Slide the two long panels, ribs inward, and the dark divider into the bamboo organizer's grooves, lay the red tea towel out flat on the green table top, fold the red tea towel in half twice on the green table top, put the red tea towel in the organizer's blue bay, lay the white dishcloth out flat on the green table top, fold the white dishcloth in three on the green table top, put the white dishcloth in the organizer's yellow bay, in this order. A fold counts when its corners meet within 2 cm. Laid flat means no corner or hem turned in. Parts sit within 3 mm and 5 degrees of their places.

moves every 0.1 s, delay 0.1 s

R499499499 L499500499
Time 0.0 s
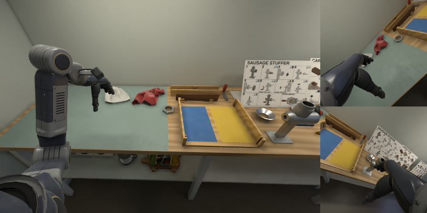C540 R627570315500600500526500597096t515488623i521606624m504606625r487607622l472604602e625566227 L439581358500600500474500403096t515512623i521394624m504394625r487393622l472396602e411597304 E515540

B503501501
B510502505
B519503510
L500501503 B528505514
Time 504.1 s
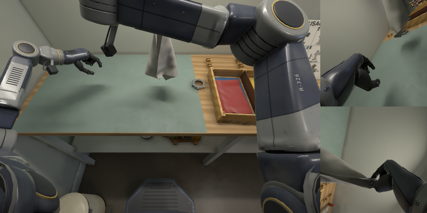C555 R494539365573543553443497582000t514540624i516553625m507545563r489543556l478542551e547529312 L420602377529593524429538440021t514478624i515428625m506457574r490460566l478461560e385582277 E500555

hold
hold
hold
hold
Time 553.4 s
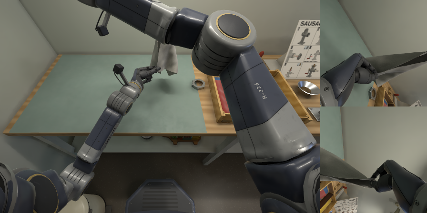C555 R496544381586545523475500597000t513540624i516553625m507545563r489543556l478542551e527533310 L493592366585500552550469419000t515460625i517449625m506457573r490460565l479461559e426624261 E500555

Lm500500497r500500497l501499497
Lm500500497r500500497
Lm500500497r500500497l500500498
Lm500500497r500500497l500500498
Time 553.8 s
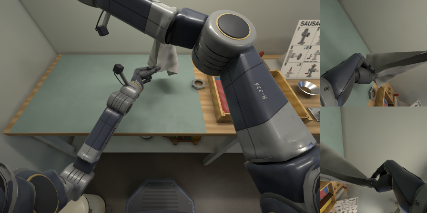C555 R496544381586545523475500597000t513540624i516553625m507545563r489543556l478542551e527533310 L493592366585500552550469419000t515459625i517450625m506456569r490460561l479460555e426624261 E500555

Lm500500497l500500498
Lm500500497r500499497l500499498
Lm500500497l500499498
Lm500499498
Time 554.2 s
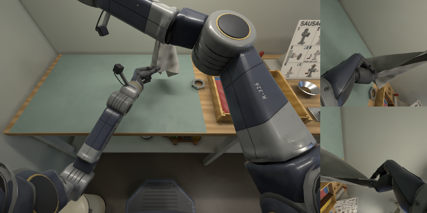C555 R496544381586545523475500597000t513540624i516553625m507545563r489543556l478542551e527533310 L493592366585500552550469419000t515459625i517450625m506456565r490459558l479460552e426624261 E500555

Lm500499498r500499499l500499499
Lm500499499
Lr499499499l500499499
Lr499499499
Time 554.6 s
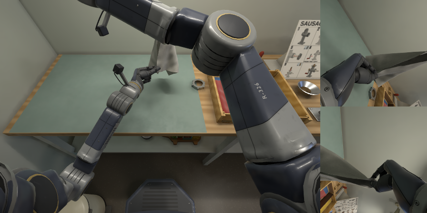C555 R496544381586545523475500597000t513540624i516553625m507545563r489543556l478542551e527533310 L493592366585500552550469419000t515459625i517450625m506455563r490459557l478459551e426624261 E500555

Lr499498499
hold
Lr500499500
hold
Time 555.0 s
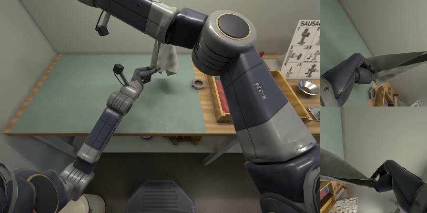C555 R496544381586545523475500597000t513540624i516553625m507545563r489543556l478542551e527533310 L493592366585500552550469419000t515459625i517450625m506455563r490457556l478458551e426624261 E500555

hold
hold
hold
hold
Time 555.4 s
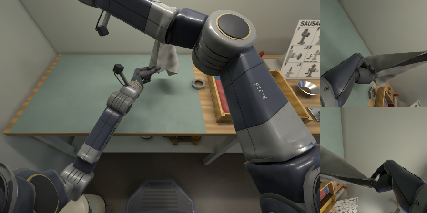C555 R496544381586545523475500597000t513540624i516553625m507545563r489543556l478542551e527533310 L493592366585500552550469419000t515459625i517450625m506455563r490457556l478458551e426624261 E500555

hold
hold
hold
hold
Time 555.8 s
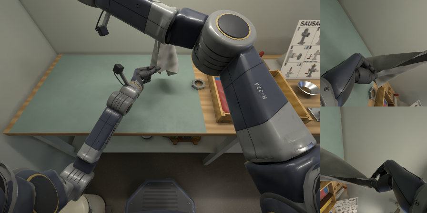C555 R496544381586545523475500597000t513540624i516553625m507545563r489543556l478542551e527533310 L493592366585500552550469419000t515459625i517450625m506455563r490457556l478458551e426624261 E500555

hold
hold
hold
hold
hold
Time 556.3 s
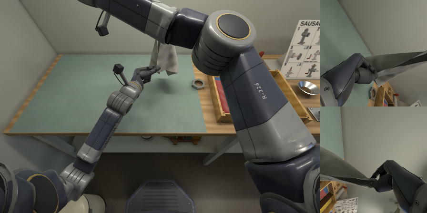C555 R496544381586545523475500597000t513540624i516553625m507545563r489543556l478542551e527533310 L493592366585500552550469419000t515459625i517450625m506455563r490457556l478458551e426624261 E500555

hold
hold
hold
hold
hold
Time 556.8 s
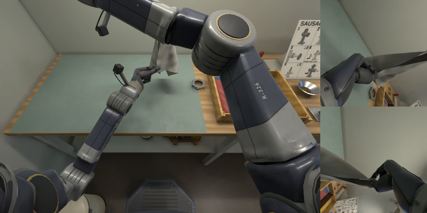C555 R496544381586545523475500597000t513540624i516553625m507545563r489543556l478542551e527533310 L493592366585500552550469419000t515459625i517450625m506455563r490457556l478458551e426624261 E500555

hold
hold
hold
hold
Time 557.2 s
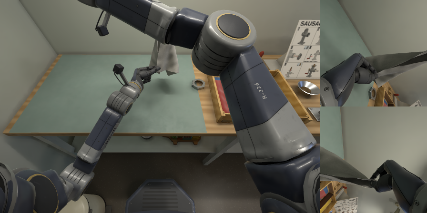C555 R496544381586545523475500597000t513540624i516553625m507545563r489543556l478542551e527533310 L493592366585500552550469419000t515459625i517450625m506455563r490457556l478458551e426624261 E500555

hold
hold
hold
hold
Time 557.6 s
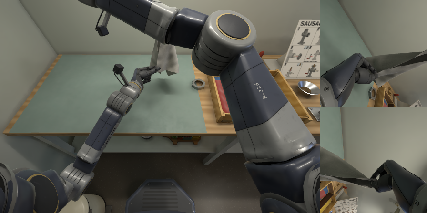C555 R496544381586545523475500597000t513540624i516553625m507545563r489543556l478542551e527533310 L493592366585500552550469419000t515459625i517450625m506455563r490457556l478458551e426624261 E500555

hold
hold
hold
hold
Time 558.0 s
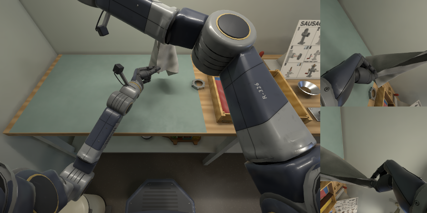C555 R496544381586545523475500597000t513540624i516553625m507545563r489543556l478542551e527533310 L493592366585500552550469419000t515459625i517450625m506455563r490457556l478458551e426624261 E500555

hold
R503500498499500502500 L499499500500501502500
R504500497498501505500 L496497501500502505500
R507501496497501508500 L492495502501503508500
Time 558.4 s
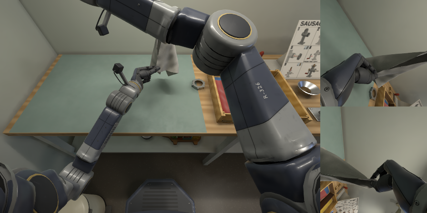C555 R497544381584550521475501597000t513540624i516553625m507545563r489543556l478542551e528533310 L492592366586504551550472418000t514459625i517450625m506455563r490457556l478458551e424623262 E500555

R509502496496501511500 L489494503501504511500
R511503496496502513500 L488494503501506513500t505467483
R512504496495502514500 L487494504501506514500
R511504496495502514500 L487494504501506515500e471478518
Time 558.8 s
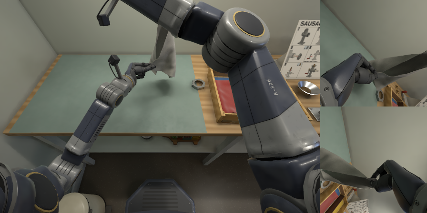C555 R501546379575565516477502597000t513540624i516553625m507545563r489543556l478542551e535533312 L487590368588519545548481414000t514458625i517450625m506455563r490457556l478458551e415617268 E500555

R511503496495502514500 L488493504501506515500
R511504495495502514500 L487493505501505514500
R512504496495502514500 L488493505502506514500e475474515
R511504496495503514500 L489493504502506514500
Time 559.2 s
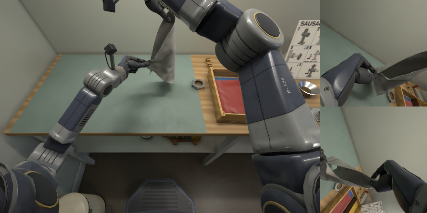C555 R504549378559580509479505598000t513540624i516553625m507545563r489543556l478542551e544534314 L481588370585537538543493410000t514458624i517450625m506455563r490457556l478458551e403606275 E500555

R510504496495504513500 L490493504501505513500
R509504498497507511500 L491493503500504511500
R507504499498511509500 L493492503501504510500
R506504499498512508500e500500500 L494492503501504509500
